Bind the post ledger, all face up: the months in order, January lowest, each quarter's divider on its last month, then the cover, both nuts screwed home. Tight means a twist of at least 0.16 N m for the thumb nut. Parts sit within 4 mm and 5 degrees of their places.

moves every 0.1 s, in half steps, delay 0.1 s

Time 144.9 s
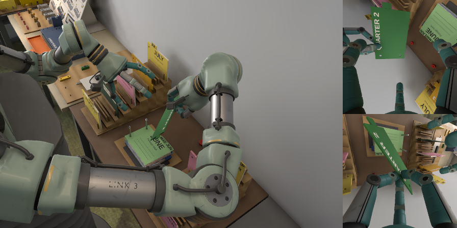C547 R513649397463585537490456589000t500494645i508505646m495502646e522615308 L486648408574563479433573483138t500577647i567462647m434461647e396659440

R492502503 L553536479506516479500
L540528486504512484500
L522516491
L511506496
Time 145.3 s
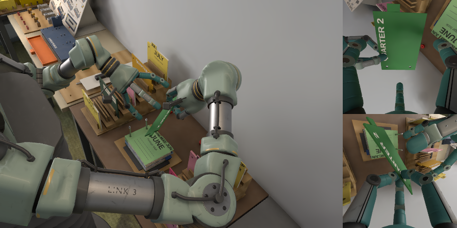C547 R511650398461582542500454589000t500494645i508505646m495502646e521617306 L496653404579555472441580492138t500577647i567462647m434461647e395665431

hold
L499498497501500498500
hold
hold
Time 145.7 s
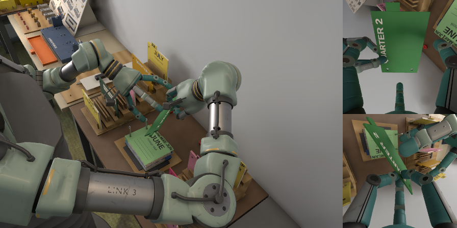C547 R511650398461582542500454589000t500494645i508505646m495502646e521618306 L497655404580553471443582493138t500577647i567462647m434461647e395666430

hold
hold
hold
L496496500
L495496502
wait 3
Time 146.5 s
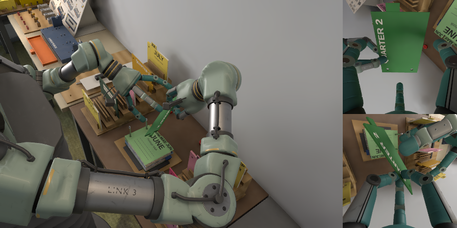C547 R511650398461582542500454589000t500494645i508505646m495502646e521618306 L497654404580553472443582493138t500577647i567462647m434461647e395666430

hold
L509504496500502500500
L520510492499504502500
L531518486
L537520485501504503500
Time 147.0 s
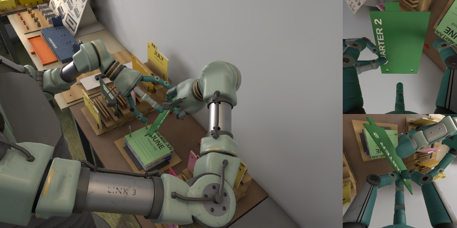C547 R511650398461582542500454589000t500494645i508505646m495502646e521618306 L499655404579553471443582493138t500577647i567462647m434461647e395666430

L533520487
L525516490e523502480
L514508494
hold
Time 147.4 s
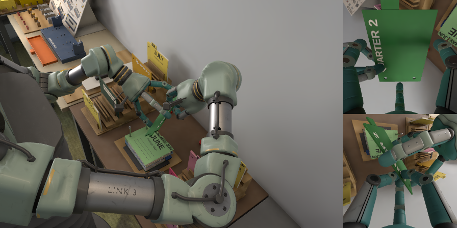C547 R511650398461582542500454589000t500494645i508505646m495502646e521618306 L504659402578554470442581494138t500577647i567462647m434461647e399666427

hold
L498498499
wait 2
Lt500494501i493504501m504503500
hold
